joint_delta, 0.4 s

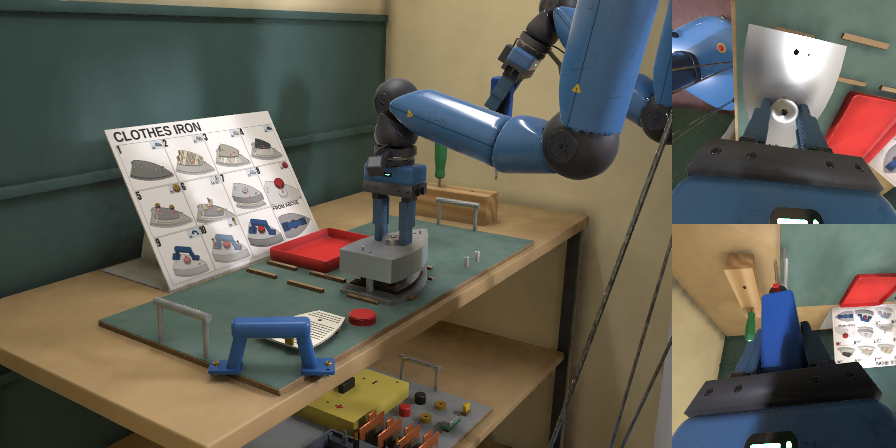R joints 17 -1 135 14 -106 -20, 463 -279 289, 50 8 -86, -17 99 0, 46. L joints -9 2 100 0 -102 -80, 443 156 100, 0 0 -100, 100 0 0, 37. Torso joints 769. Base. Camera -165 1154 427, 57 -78 -26, -81 -59 1

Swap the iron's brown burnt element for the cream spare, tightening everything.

R499500502499498501490 L523515557500428517463 B500500500
